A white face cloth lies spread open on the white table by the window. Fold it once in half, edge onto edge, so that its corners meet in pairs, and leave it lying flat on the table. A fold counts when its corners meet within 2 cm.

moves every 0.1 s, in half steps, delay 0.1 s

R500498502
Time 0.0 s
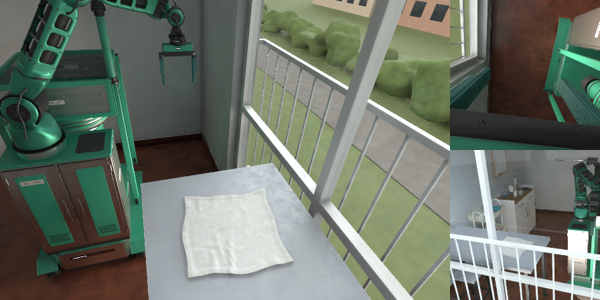C535 R451617555500600500404500471128e382515496

R504500487500496500500
R508500462500492500500
R512500435500488500500
R515500415500482500500
R517502404500480500500
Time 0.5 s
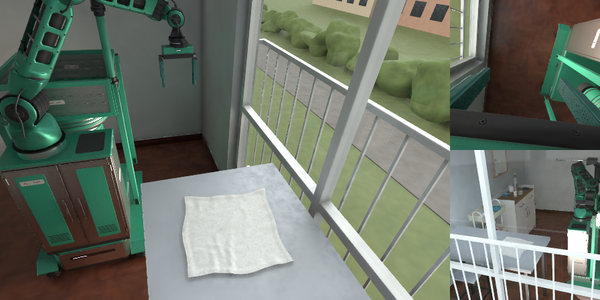C535 R453617545500600500407500464128e380513491

R516502398500480500496
R516504396498480500500
R518506396498478500490
R518506398500480500500
R518508396500480500491
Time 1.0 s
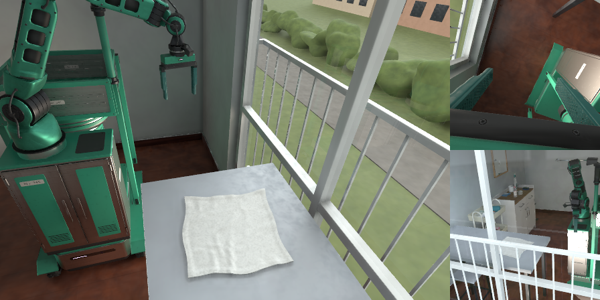C535 R458618517500600500416500446118e375509479

R518508396500480500500
R519508400498480500489
R518510396498478500500
R517512400500478500488
R516512398500480500500
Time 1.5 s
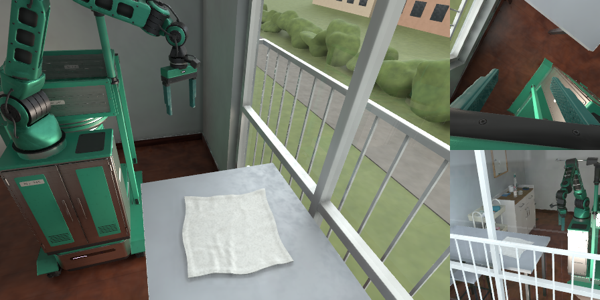C535 R462621489500600500428500431087e372508471

R516514398498480500487
R517514400498480500500
R518514398500480500488
R518514396500478498500
R516516398498478498488
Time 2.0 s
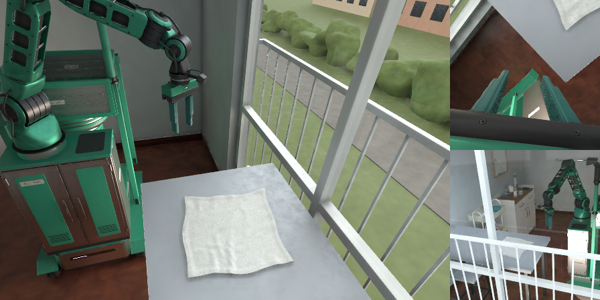C535 R467625461500600501443500418061e374509464

R517518402498478500500
R518518398500478500490
R517518400500478500500
R516520396498476498493
R517522402498476498500
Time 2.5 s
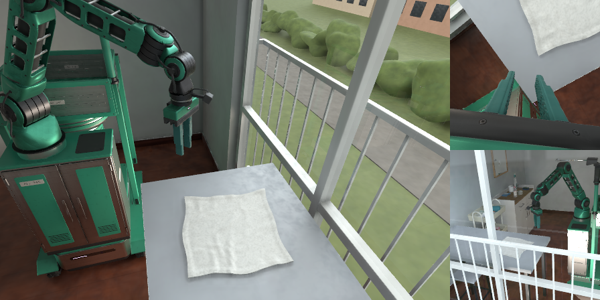C535 R472630434500600501461500408032e380514456

R517520400500476500500
R517522400500474500500
R516524398498474498500
R516524398498474498500
R517526402500472500497
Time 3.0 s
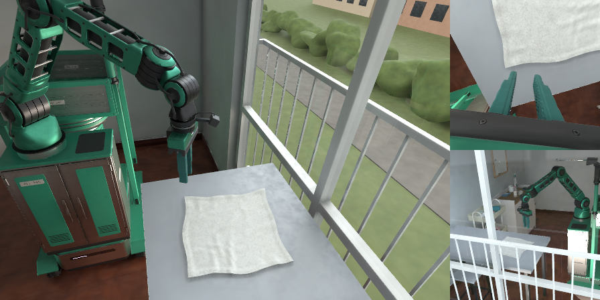C535 R477636406500600500484500401032e388522446

R517528400500470500500
R517528402498470498500
R515528404498472498500
R516530406500476498500
R512528421500484498500
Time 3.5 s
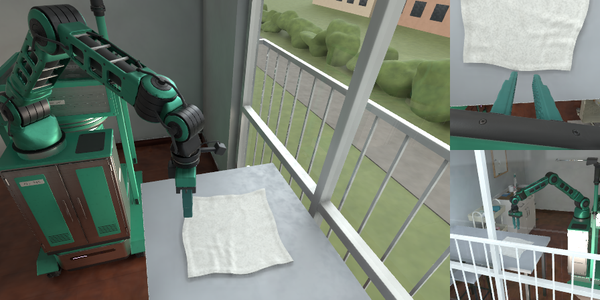C535 R481644380499600500511501401029e398535434

R510524434
R508516458
R501506484
hold
R500498502
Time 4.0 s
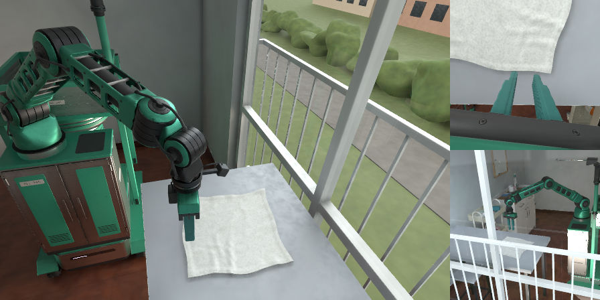C535 R483649367500600501516501401029e402545425

hold
hold
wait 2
R497496507
hold
R499496504
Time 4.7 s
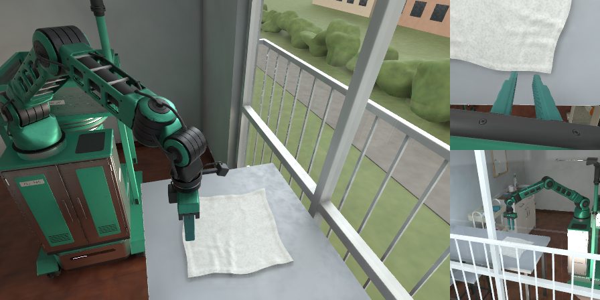C535 R483649367500600500516500401029e402545425

hold
hold
R500500498
R503512479
R507530456
R510552448
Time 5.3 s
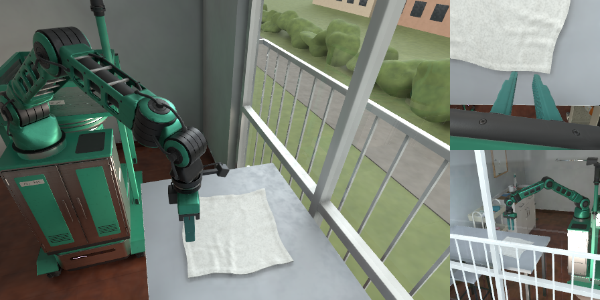C535 R484650365500600500516500401029e402547424

R509568456498500500500
R504576473
R502572488
R499556496
R498538500
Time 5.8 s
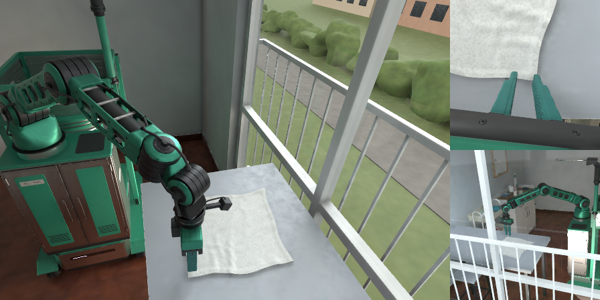C535 R486667355500600500516500401029e407561416

R498520502
R499510504
R499504504
hold
hold
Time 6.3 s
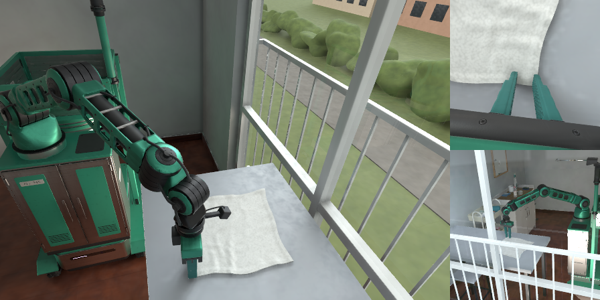C535 R486673355500600500516500401029e408563416

R499504506500500500490
R498506510500500500490
R498504512500500500490
R496504513500500500493
R496506515500500500491
R496504515500500500495
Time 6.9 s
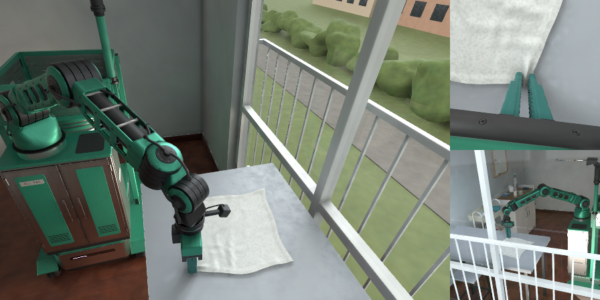C535 R486673357500600499516499401011e408562416

R496504513500500502495
R498506510
R497504509
hold
hold
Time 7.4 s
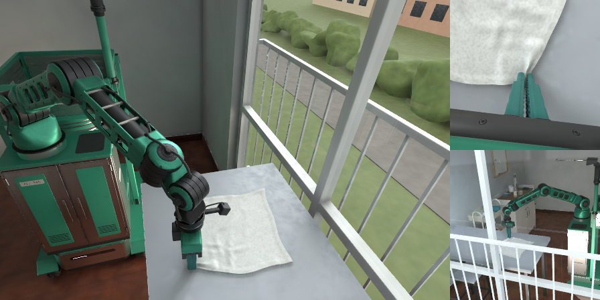C535 R485673358500600499515499401005e408561418

R499504506502500500490
hold
hold
R497484507
R498466510
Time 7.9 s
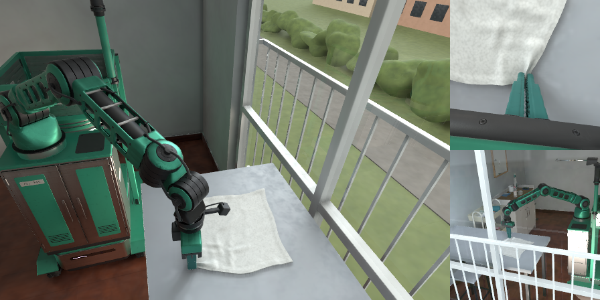C535 R485672358500600500515500401004e408561417

R497448519498498500500
R494442527496498501500
R490432542492500499500
R488436554488502498500
R488440567483500497500
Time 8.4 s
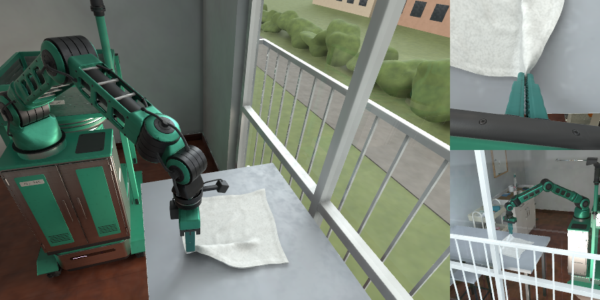C535 R484658365501600496516496401004e405550424

R484452569480500499500
R484462577475500498500
R482472580473502498500
R482480582471502496500
R483490584471500496500
